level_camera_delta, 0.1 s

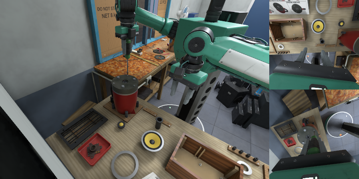R -31 231 634, 0 100 0, 74 0 68, 29. L 186 305 360, 0 100 0, -63 0 78, 50. Base. Camera 602, 2 61 79, 100 -4 0

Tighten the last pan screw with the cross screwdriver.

R500500499499448501471 L500500500 B500500500
